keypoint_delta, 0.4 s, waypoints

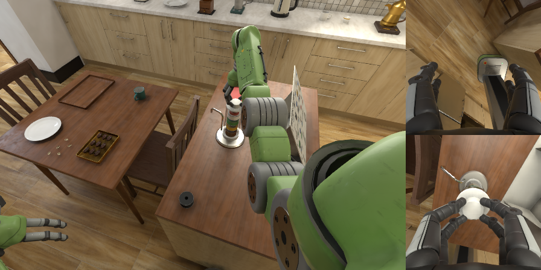R 140 553 650, 0 100 0, 100 0 6, 24, tips 20 -20 146, 18 20 146, -18 19 146, -18 -21 146. L -451 592 116, 0 100 0, 88 0 47, 126, tips 18 74 147, 18 -74 147, -18 -74 147, -18 74 147. Base. Head -28 50. Camera 794, 0 77 64, 100 0 0

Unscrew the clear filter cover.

R499500501479499501523499500t499487500i500515500m500515500r500487500 L499500500501500500501501500 B500500500 E501500
